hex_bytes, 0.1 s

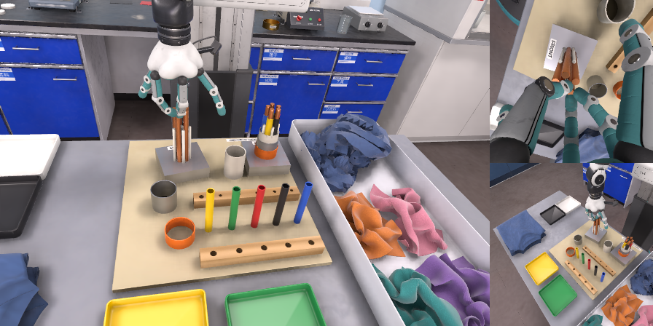R -106 356 600, 1 100 2, -21 2 -98, 5, tips 0 -10 146, 90 -29 145, 6 9 146, -7 9 146, -96 -31 142. Camera 548, 7 63 77, 99 -11 0

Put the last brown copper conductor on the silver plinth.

8027FF80B800800800FFF800800800800800800800800800800800800800800800
